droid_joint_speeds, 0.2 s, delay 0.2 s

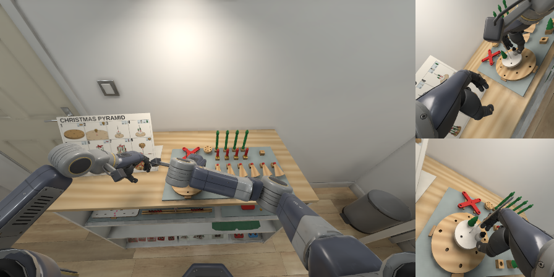R joints -6 56 -70 90 9 -106 87, 475 71 99, 11 2 -99, 96 -26 10, 34, tips 15 23 124, 24 71 126, 6 72 126, -10 40 66, -22 39 59. L joints 83 69 -80 118 72 -71 5, 425 266 152, 0 0 -100, -90 43 0, 40, tips 15 -19 124, 24 -74 125, 6 -74 125, -10 -40 66, -21 -39 59. Torso joints 632. Base. Camera 117 3 620, 74 0 -67, 1 -100 0

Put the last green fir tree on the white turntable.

[0.15, 0.12, 0.05, 0.23, 0.13, -0.17, -0.09, 0.65, 0.000, 0.000, 0.000, 0.000, 0.000, 0.000, 0.000, 0.000, 0.000, 0.000, 0.000, 0.000, 0.000, 0.000, 0.000, 0.00, 0.00, 0.00, 0.00, 0.00, 0.00, 0.00, 0.58, 0.000, 0.000, 0.000, 0.000, 0.000, 0.000, 0.000, 0.000, 0.000, 0.000, 0.000, 0.000, 0.000, 0.000, 0.000, -0.001, 0.000, 0.000, 0.00]
